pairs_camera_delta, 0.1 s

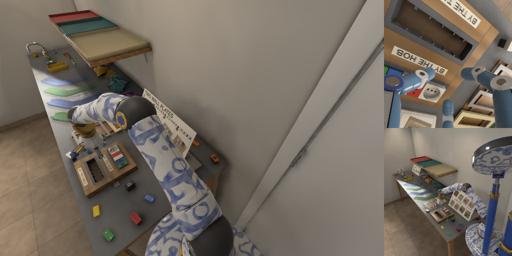R -447 111 802, -18 61 77, -64 -66 38, 53, tips 0 -30 147, 26 15 147, -37 21 147. Base. Head -39 45. Camera 743, 0 -71 -70

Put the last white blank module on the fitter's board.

position x=-20 y=-3 z=+2 rotation rx=+3.0 ry=-6.9 rz=-4.7 grip=+1 thumb thumb_x=+0 thumb_y=+0 thumb_z=+0 index index_x=+0 index_y=+0 index_z=+0 middle middle_x=+0 middle_y=+0 middle_z=+0 | base forward=+0 left=+0 turn_left=+0.0
